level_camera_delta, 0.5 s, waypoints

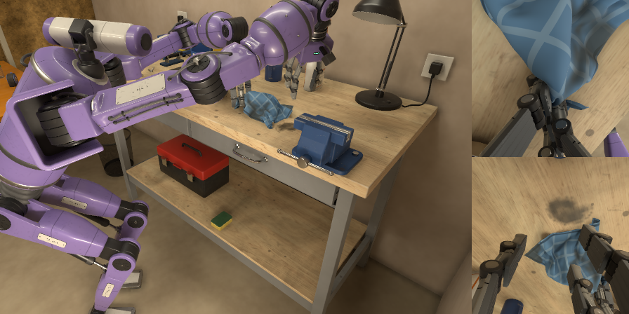R 202 346 924, -1 95 31, -98 5 -21, 59. L 22 463 1065, 10 99 -7, 4 -8 -100, 0. Camera 1397, 0 55 84, 100 0 0

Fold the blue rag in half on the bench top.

R500500500 L481496516492520489500
